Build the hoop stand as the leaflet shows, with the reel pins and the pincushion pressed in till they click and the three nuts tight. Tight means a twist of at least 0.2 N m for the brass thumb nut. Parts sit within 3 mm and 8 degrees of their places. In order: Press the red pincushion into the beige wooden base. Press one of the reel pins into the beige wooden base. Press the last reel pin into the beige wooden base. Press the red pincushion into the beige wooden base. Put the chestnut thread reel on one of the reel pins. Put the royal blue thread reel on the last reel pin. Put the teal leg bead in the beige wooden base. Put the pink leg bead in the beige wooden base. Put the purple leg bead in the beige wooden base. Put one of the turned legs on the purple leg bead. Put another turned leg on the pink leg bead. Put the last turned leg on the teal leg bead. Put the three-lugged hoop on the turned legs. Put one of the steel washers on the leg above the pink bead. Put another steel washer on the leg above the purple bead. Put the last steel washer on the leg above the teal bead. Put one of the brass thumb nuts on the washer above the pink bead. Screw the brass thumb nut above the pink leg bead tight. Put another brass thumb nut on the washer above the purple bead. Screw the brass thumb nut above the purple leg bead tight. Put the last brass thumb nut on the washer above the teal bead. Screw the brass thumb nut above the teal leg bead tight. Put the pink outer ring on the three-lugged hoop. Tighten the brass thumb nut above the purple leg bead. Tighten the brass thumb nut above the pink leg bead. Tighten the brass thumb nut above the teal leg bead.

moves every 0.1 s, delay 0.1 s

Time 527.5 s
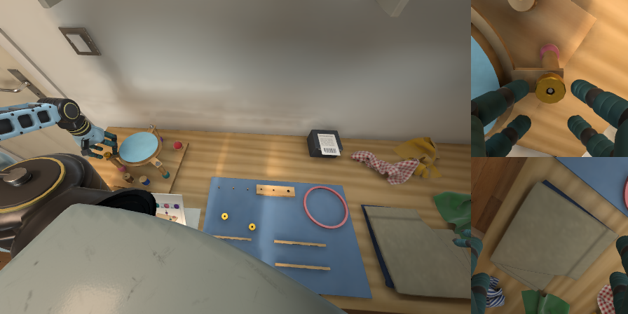C557 R635603250500600500449500586112t519434631i519566631m481566631r481434631e614546176 L375639349496600508408499461035t519526631i519475631m481475631r481525631e383545279 E529557

L494500495501456500500e500500499
L495500493500456500500e500500499
L496499493500456500500
L497499493500456500500
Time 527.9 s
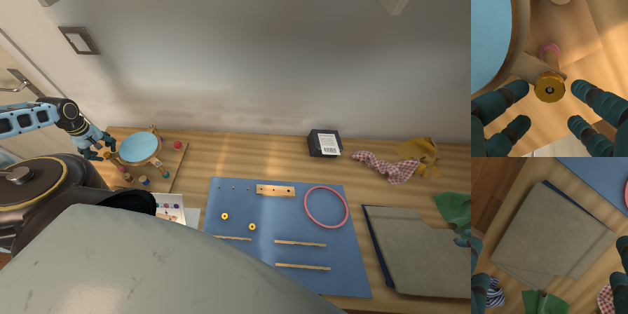C557 R635602250500600500449500586112t519434631i519566631m481566631r481434631e614546176 L372638347492600505442499419035t519526631i519475631m481475631r481525631e383544279 E529557

L498499493500456500500
L499500492500456500500
L500500492500457500500e499502500
L501500493500457500500
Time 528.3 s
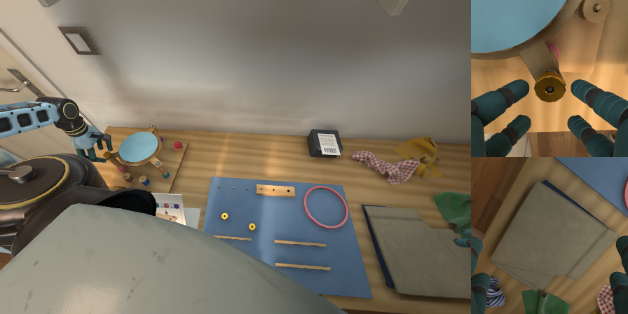C557 R635602250500600500449500586112t519434631i519566631m481566631r481434631e614546176 L372638344491600500493499400035t519526631i519475631m481475631r481525631e383543279 E529557

L502499493500456500500
L504499493500456500500
L505499493500456500500
L505500493500456500500
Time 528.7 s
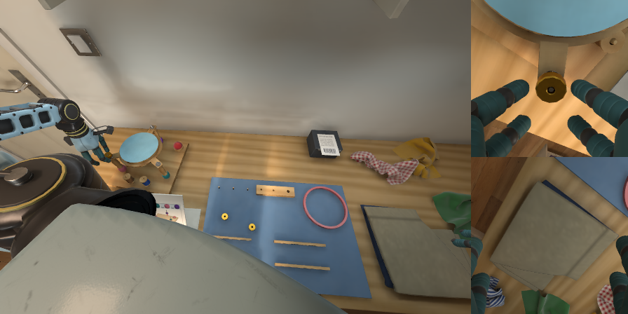C557 R635603250500600500449500586112t519434631i519566631m481566631r481434631e614546176 L373639341492600495546499411035t519526631i519475631m481475631r481525631e383545279 E529557

L505500494500456500500e500501499
L506500495500457500500e500502498
L506499496500457500500
L506499496500456500500
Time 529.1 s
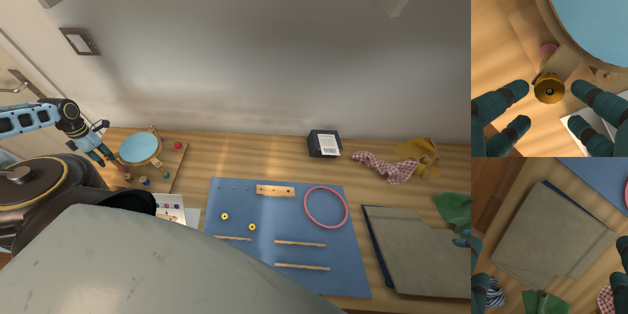C557 R635603250500600500449500586112t519434631i519566631m481566631r481434631e614546176 L375639340496600492586499449035t519526631i519475631m481475631r481525631e383544279 E529557

L506499497500456500500
L506500499500456500500
L506500500500456500500
L506500501500457500500e499502499
